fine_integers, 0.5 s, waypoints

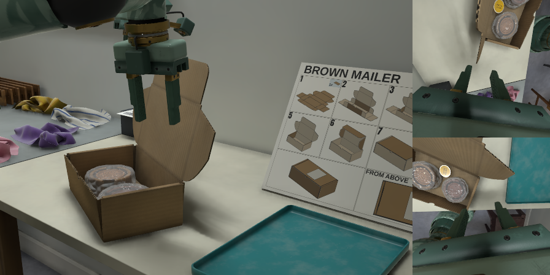R 521 -159 1003, 9 1 -100, 56 -83 4, 56. L 620 190 1038, -15 -5 -99, -99 0 15, 39. Base. Camera 220 -890 1196, 46 84 -28, 88 -47 0
52144,-15943,100308,29865,9140,1360,5599,61953,18977,103840,21208,-21181,-1153,3936,0,0,0

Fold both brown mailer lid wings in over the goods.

54540,-18988,103141,27768,14488,635,4499,61994,19013,103849,21208,-21181,-1157,3936,1,-56,-5
